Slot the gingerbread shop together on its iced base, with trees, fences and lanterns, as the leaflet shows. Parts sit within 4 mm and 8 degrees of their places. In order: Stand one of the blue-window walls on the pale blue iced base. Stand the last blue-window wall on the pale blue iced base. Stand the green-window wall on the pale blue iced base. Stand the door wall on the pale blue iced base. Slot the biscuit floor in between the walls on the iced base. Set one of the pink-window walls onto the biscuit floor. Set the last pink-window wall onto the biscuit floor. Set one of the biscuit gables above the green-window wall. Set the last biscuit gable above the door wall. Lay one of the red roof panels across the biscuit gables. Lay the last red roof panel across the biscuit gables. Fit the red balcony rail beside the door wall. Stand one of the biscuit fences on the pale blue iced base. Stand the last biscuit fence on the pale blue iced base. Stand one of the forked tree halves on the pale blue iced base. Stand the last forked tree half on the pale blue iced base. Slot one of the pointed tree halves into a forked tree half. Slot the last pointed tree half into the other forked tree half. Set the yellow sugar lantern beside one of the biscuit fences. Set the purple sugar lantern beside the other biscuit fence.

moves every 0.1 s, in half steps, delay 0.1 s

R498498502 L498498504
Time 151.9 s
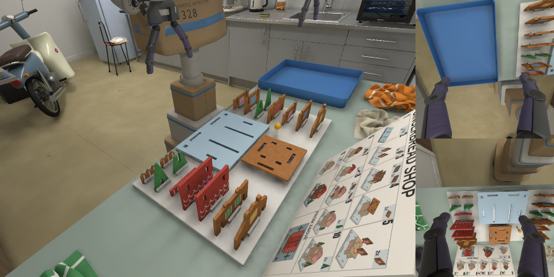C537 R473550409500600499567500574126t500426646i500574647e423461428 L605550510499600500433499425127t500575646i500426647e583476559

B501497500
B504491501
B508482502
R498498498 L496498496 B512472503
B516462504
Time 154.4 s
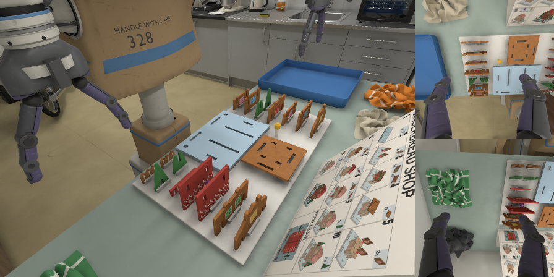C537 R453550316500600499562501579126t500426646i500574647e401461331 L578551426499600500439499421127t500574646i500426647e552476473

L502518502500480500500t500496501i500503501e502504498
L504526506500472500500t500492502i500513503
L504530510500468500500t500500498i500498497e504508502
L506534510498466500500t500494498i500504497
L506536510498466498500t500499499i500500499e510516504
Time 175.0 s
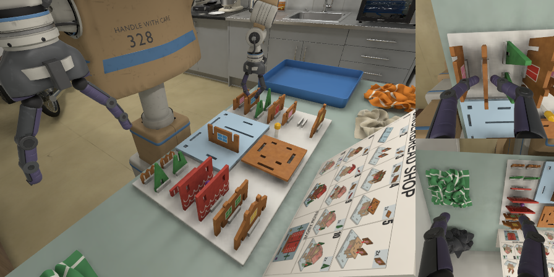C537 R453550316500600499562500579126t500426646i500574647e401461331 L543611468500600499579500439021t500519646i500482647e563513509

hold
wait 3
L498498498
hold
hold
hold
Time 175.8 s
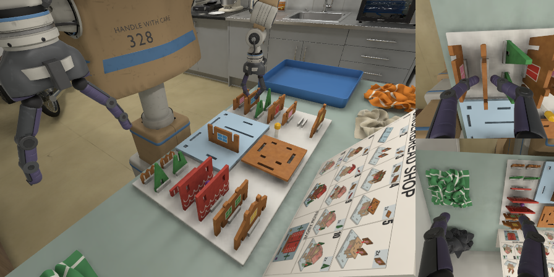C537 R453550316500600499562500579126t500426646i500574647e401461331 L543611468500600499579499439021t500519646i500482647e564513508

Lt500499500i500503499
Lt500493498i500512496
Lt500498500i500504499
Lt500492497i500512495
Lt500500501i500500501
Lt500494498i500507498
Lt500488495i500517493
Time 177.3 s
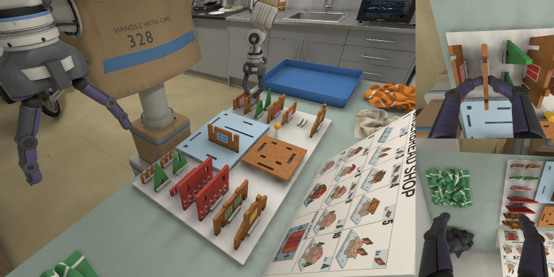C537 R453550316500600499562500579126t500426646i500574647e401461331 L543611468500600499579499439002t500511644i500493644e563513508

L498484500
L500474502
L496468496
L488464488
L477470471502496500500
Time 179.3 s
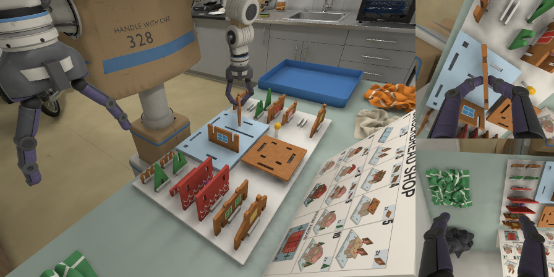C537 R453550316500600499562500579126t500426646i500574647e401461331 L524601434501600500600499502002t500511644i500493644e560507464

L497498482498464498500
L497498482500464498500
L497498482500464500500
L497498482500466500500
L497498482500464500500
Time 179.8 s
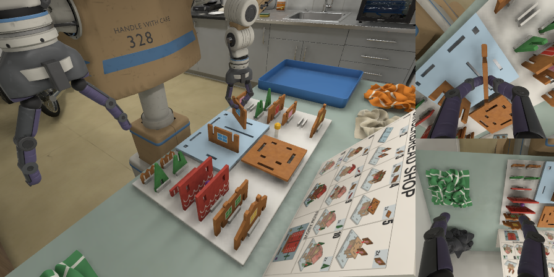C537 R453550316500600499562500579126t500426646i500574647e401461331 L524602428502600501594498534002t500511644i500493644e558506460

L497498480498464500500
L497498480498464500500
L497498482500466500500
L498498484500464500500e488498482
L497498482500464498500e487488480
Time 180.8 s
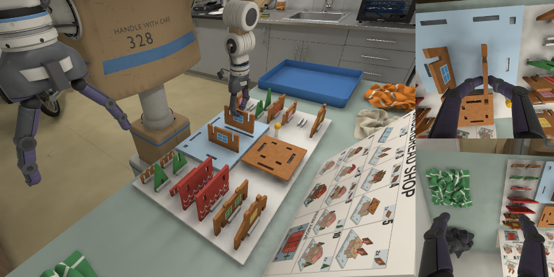C537 R453550316500600499562500579126t500426646i500574647e401461331 L523604418502600502562498578002t500511644i500493644e554507453

L498512502500498500500
L498506502
hold
hold
hold
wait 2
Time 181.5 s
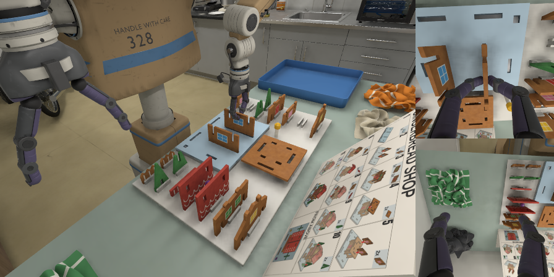C537 R453550316500600499562500579126t500426646i500574647e401461331 L523606418502600502562497579002t500511644i500493644e553509452

hold
hold
L500498504
hold
L500498504
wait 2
L500498504
L498500504
L498502506500498500500t500482491
hold
L500500504
hold
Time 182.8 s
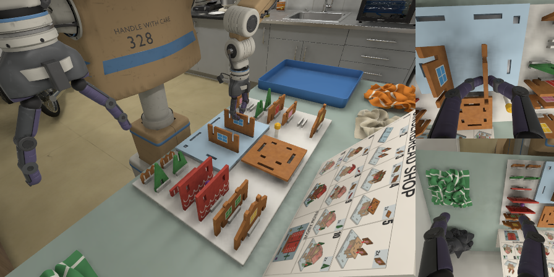C537 R453550316500600499562500579126t500426646i500574647e401461331 L523607419502600502561497579002t500511644i500493644e554509452

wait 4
L498498502
hold
L498500502
L500500502
L500502502
hold
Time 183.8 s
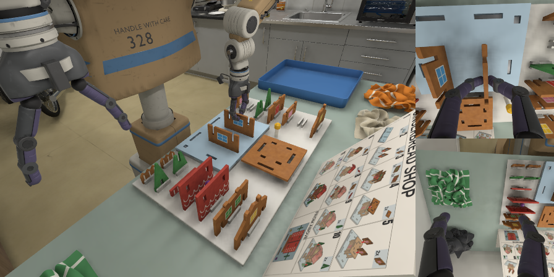C537 R453550316500600499562500579126t500426646i500574647e401461331 L523607419502600502561497579002t500511644i500493644e554510452

L498500502
hold
hold
L500498504
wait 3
L500500502
L500502502
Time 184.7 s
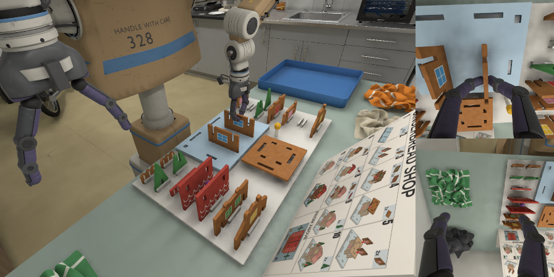C537 R453550316500600499562500579126t500426646i500574647e401461331 L523608419502600502561497579002t500511644i500493644e554510452

L498502504
L498502504
L500502504
L500502502
hold
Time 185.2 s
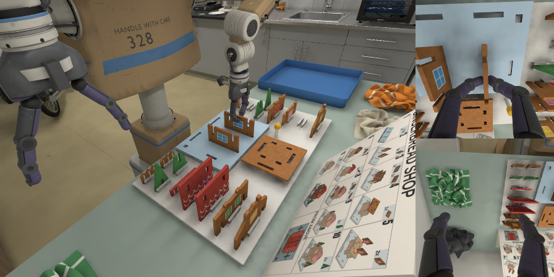C537 R453550316500600499562500579126t500426646i500574647e401461331 L523609419502600502561497579002t500511644i500493644e554511452

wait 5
Lt500486493i500521488
Lt500495498i500508497
Lt500501500i500499500
Lt500503500i500497500
Lt500503500i500497500
hold
hold
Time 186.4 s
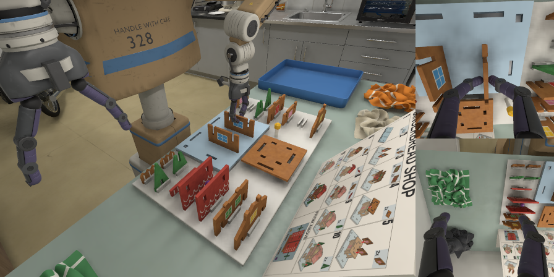C537 R453550316500600499562500579126t500426646i500574647e401461331 L523609419502600502561497579009t500515645i500490644e553511452

Lt500501500i500496501
Lt500502501i500494502
Lt500503501i500494502
hold
hold
L500490502i500498500
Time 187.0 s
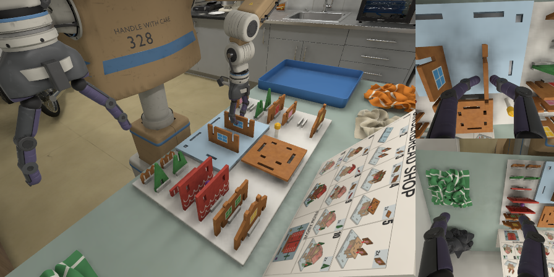C537 R453550316500600499562500579126t500426646i500574647e401461331 L523609419502600502561497579018t500518646i500483646e553512452

L500484502
L500472504
L502464504500502500500
L506466508500508500500
L510470512500514500500
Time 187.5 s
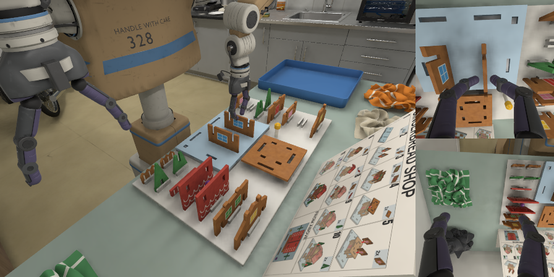C537 R453550316500600499562500579126t500426646i500574647e401461331 L524603419502600502563497578020t500518646i500482646e554507453

L519480519500522500500
L527488525500530500500e513482528
L531494529500534500500
L531496527500536500500
L529496527500534502500
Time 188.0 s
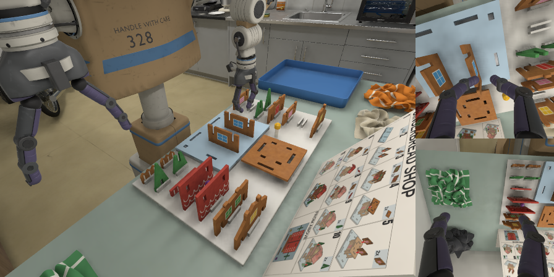C537 R453550316500600499562500579126t500426646i500574647e401461331 L530600425502600501581498559020t500518646i500482646e558503461

L529494527500534500500
L531494529500534500500
L531496527500534500500
L531496527500534500500
L529494527500536500500
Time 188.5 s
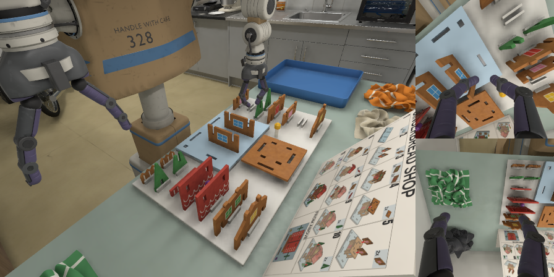C537 R453550316500600499562500579126t500426646i500574647e401461331 L538599431502600500595498532020t500518646i500482646e561502471

L529494527500536500500
L531494527500534500500
L531496527500534500500e505490534
L531496527500534500500
L531498525500536500500
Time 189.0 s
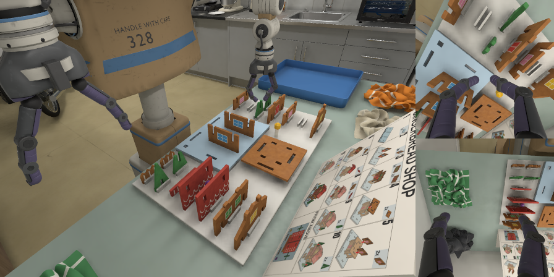C537 R453550316500600499562500579126t500426646i500574647e401461331 L546599438501600500600499501020t500518646i500482646e563500480

L533500525500536500500
L531502525500534500500
L531504527500534500500
L533504525500536500500
L533504525500536500500
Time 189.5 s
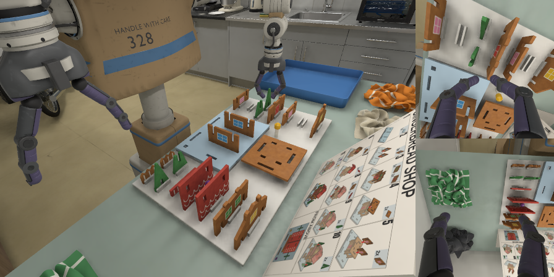C537 R453550316500600499562500579126t500426646i500574647e401461331 L555600444500600499595500470020t500518646i500482646e564500488

L531504523500536500500e505514528
L529506525500534498500
L529508523500532498500
L525510521500528500500
L518514515500522500500
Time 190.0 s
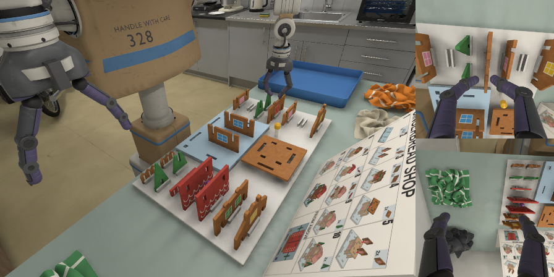C537 R453550316500600499562500579126t500426646i500574647e401460331 L563602450500600499582500443020t500518646i500482646e565503495

L510520510500514500500e502522506
L504526504
L500528502
L500526500498500498500
L498526502
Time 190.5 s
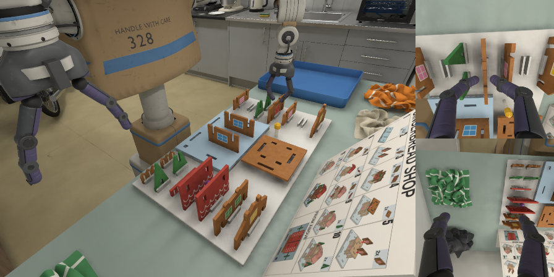C537 R453550316500600499562500579126t500426646i500574647e401461331 L565609451500600499579500438020t500518646i500482646e565508495

L498520502
L498512502
hold
hold
hold
L498498500
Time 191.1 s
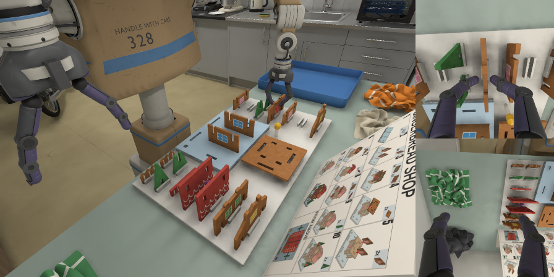C537 R453550316500600499562500579126t500426646i500574647e401461331 L565612451500600499579499438020t500518646i500482646e565510494

hold
R494498500
R488496496502500498500
R478494491506502494500
R468496487508502490500
R458500487512500488500e444516492
R452504491516498484500
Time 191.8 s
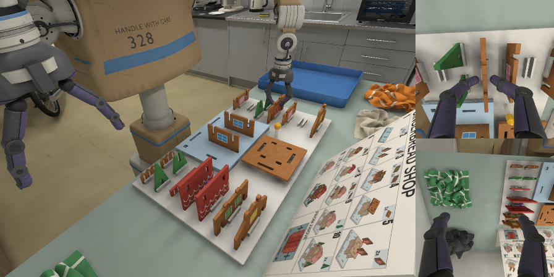C537 R448550314505600504562494578126t500426646i500574647e391464330 L565612451500600499579499438020t500518646i500482646e565510494

R452510497519498479500
R454520505523494475500e420554490 L498498502
R460530517525488469500
R475538535529482463500
R497544550531476459500
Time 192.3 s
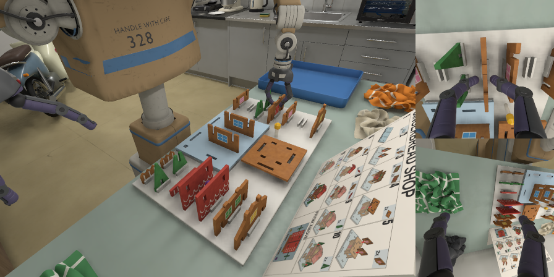C537 R438555316527593524552465578126t500426646i500574647e369481327 L565612451500600499579499438020t500518646i500482646e565510494

R524544559533476453500
R554540563535482451500e477628471
R582532560537490455500e505632468 Le500506496
R606528557535492459500
R611528547523488463500e561624464
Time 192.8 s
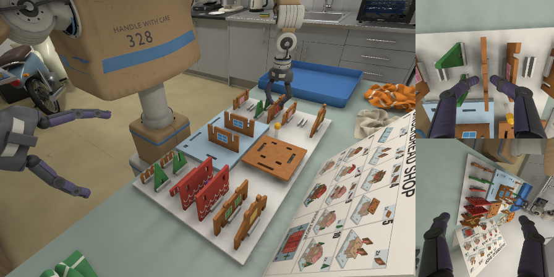C537 R451565330554564555518427567126t500426646i500574647e367513320 L565612451500600499579499438020t500518646i500482646e565510494

R609534539507480466500e581600466
R603538535489472470500e599572467
R597542537477466475500e615548469
R587538540469460479500e621522475
R581534540462456483500e627502478
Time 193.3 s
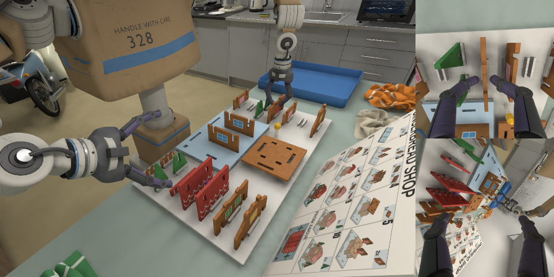C537 R479574340553550568481428567126t500426646i500574647e392531312 L565612451500600499579499438020t500518646i500482646e565510494

R573530534456454487500e628482486
R563524524454454489500e622464495
R550516511452456491500
R542512497450458493500e602442509
R534504485450462497500
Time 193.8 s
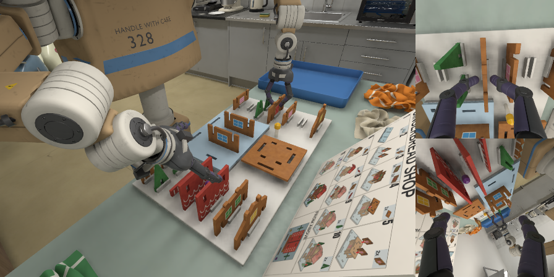C537 R495582345532571563445460573126t500426646i500574647e421522310 L565612451500600499579499438020t500518646i500482646e565510495

R529498475452466497500e581434520
R521492471456472499500
R517488470462476499500
R511488472468480501500
R507488478476486501500e530466517
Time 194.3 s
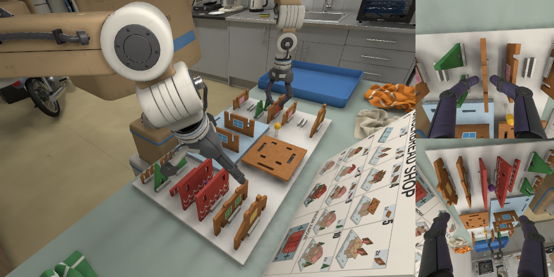C537 R501582337519590539425488565126t500426646i500574647e436509315 L565613451500600499579499438020t500518646i500482646e565510494

R504490486486492500500
hold
R498496498498500500500
hold
hold
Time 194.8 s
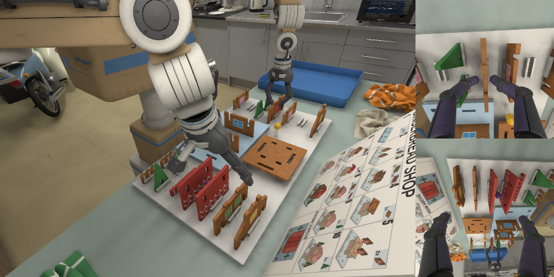C537 R503581334516594531422493562126t500426646i500574647e438505316 L565612451500600499579499438020t500518646i500482646e565510495

hold
hold
R496496502
R494494502
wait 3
R500504502t500503500i500499500
R502510502t500506502i500490503
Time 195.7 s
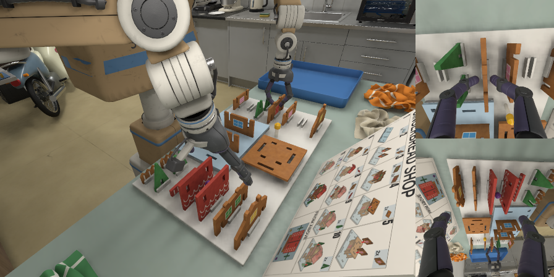C537 R502581334516594531422493562126t500426646i500574647e438505316 L565612451500600499579499438020t500518646i500482646e565510495

R506518502t500504500i500496500
R510524502t500511499i500489499
R514528502t500509499i500492498
R514530502t500509499i500491499
R514532502t500506500i500489500
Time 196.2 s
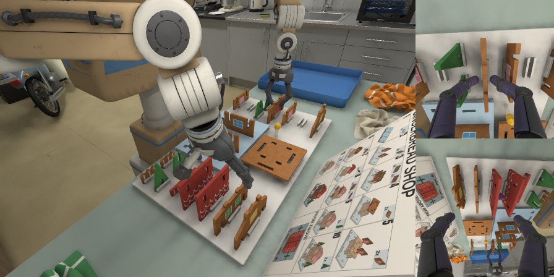C537 R505587334516594531422493562106t500438646i500561647e442509318 L565612451500600499579499438020t500518646i500482646e565510495

R514532502t500506500i500488500
R514530502t500506500i500488500
R512526502t500507500i500489500
R508520502t500507500i500488500
R504512502t500507500i500488500
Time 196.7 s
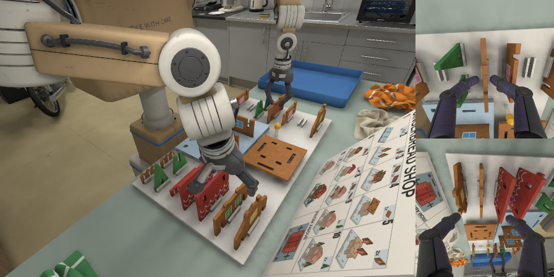C537 R509595335516594531422493562080t500448646i500545647e447513321 L565612451500600499579499438020t500518646i500482646e565510495

R502504502t500508500i500488500
Rt500508500i500488500
Rt500508500i500488500
Rt500510500i500488500
Rt500512500i500488500
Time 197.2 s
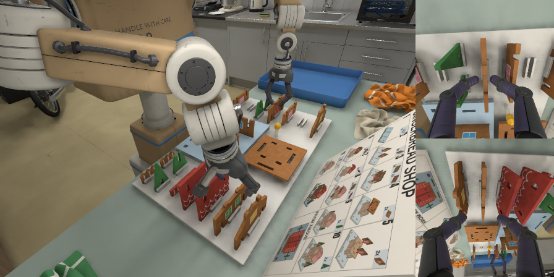C537 R510597335516594531422493562051t500460646i500528647e447514321 L565612451500600499579499438020t500518646i500482646e565510495

Rt500512500i500494500
Rt500512500i500494500
Rt500512500
Rt500504499i500492498
Rt500510496i500482493
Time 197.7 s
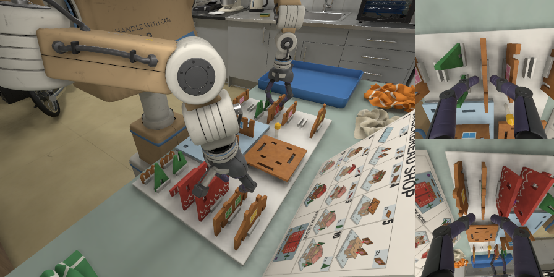C537 R510597335516594531422493562022t500478646i500517647e447514321 L565612451500600499579499438020t500518646i500482646e565510495

Rt500501500i500498500
R496502500t500499501i500504502
R496508500t500500502
R496516502t500502499i500499499
R496524502t500501500i500502500
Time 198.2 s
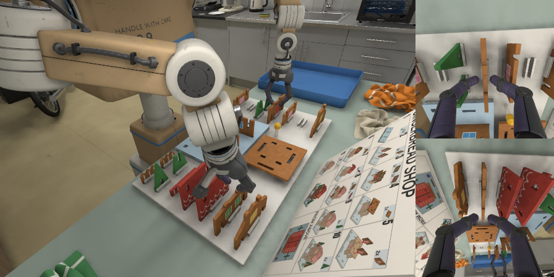C537 R510598334516594531422493562017t500480646i500514646e447515321 L565612451500600499579499438020t500518646i500482646e565510495

R496530502t500502500
R496532502t500501501
R496526502
R498516500
hold
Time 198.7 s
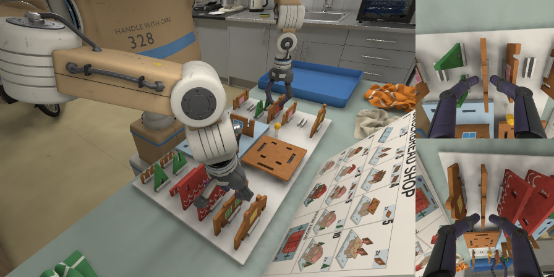C537 R510606335516594531422493562016t500483646i500515646e449520322 L565612451500600499579499438020t500518646i500482646e565510495

R496500502
hold
hold
hold
R498500502
R498504502
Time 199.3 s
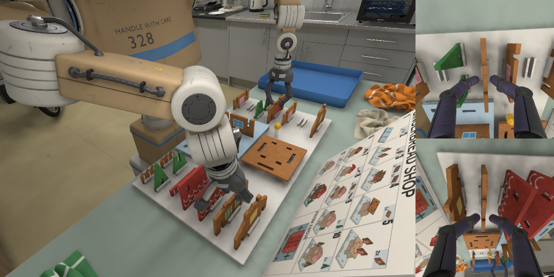C537 R510607335516594531422493562016t500483646i500516646e449520322 L565612451500600499579499438020t500518646i500482646e565510495

R496512502
R496516502
R496518502498500498500
R498518502
R496512500
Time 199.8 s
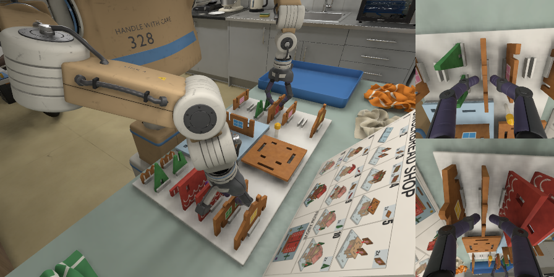C537 R510611335517594531422494562016t500483646i500516646e449523323 L565612451500600499579499438020t500518646i500482646e565510495

R496508500
hold
hold
Rt500505500i500496500
hold
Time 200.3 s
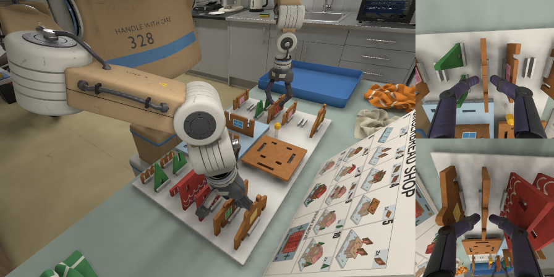C537 R510612335517594530422494562014t500484646i500515646e449523323 L565612451500600499579499438020t500518646i500482646e565510495

Rt500505500i500496500
Rt500505500i500495500
Rt500505500
Rt500501500i500499500
Rt500508496i500487494
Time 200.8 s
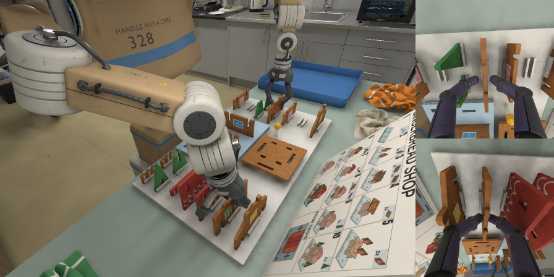C537 R510612335517594530422494562005t500490647i500512647e449523323 L565612451500600499579499438020t500518646i500482646e565510495

Rt500516491i500474486
Rt500522487i500467480
hold
Rt500522488
Rt500521488i500468480
hold
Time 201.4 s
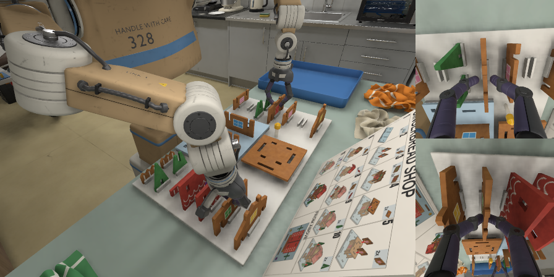C537 R510612335517594530422494562001t500492645i500510646e449523323 L565612451500600499579499438020t500518646i500482646e565510495

hold
R498492502
R498488502
R496480502
R496474500
R496464500
R498456502
